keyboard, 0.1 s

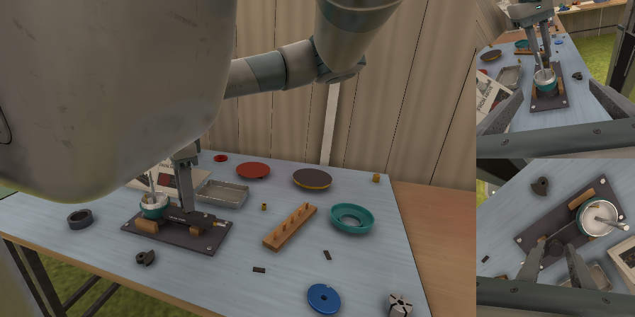R -132 341 503, 1 100 0, -43 0 90, 41. L -349 302 554, 84 41 -35, -39 0 -92, 128. Base. Camera 431, -1 42 91, 100 2 0

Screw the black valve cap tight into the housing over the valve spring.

R> x4
